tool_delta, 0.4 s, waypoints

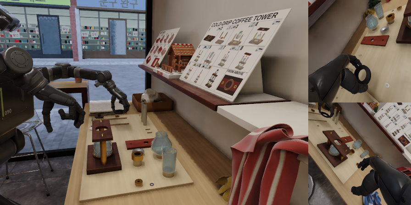R -275 247 594, 0 100 0, 82 0 57, 63, tips 15 8 125, 24 85 126, 6 86 126, -10 40 66, -22 39 59. L -201 387 1183, 1 100 1, -94 1 35, 60, tips 15 -9 125, 24 -84 125, 7 -84 125, -10 -42 57, -22 -42 51. Base. Camera 1281, 1 27 96, 100 -2 0

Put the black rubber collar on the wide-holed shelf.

R500500500500500500501t500499500i500500500m500500500r500500500l500500499 L608467463500501500485t500486499i499507500m500507499r499499499l500500500 B500500500
